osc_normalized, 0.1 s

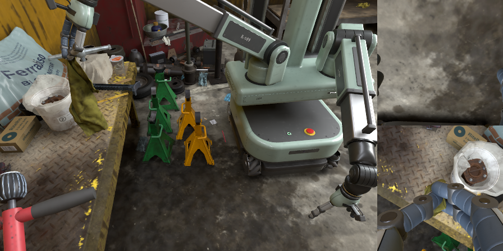R 286 -847 755, 18 -52 -83, -83 -54 16, 0, tips 0 -5 146, 12 -1 146, -12 5 148. L 566 -18 196, 0 0 -100, 0 -100 0, 126, tips 0 75 145, 12 -74 147, -12 -74 147. Camera 916 -546 1024, -73 3 -68, 8 100 -4

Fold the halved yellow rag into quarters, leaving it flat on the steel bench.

[0.000, 0.000, 0.000, 0.000, 0.000, 0.000, 1.00, 0.000, 0.000, 0.000, 0.000, 0.000, 0.000, 0.000, 0.000, 0.000, 0.000, 0.000, 0.000, 0.000, 0.000, 0.000, -1.00, 0.000, 0.000, 0.000, 0.000, 0.000, 0.000, 0.000, 0.000, 0.000]
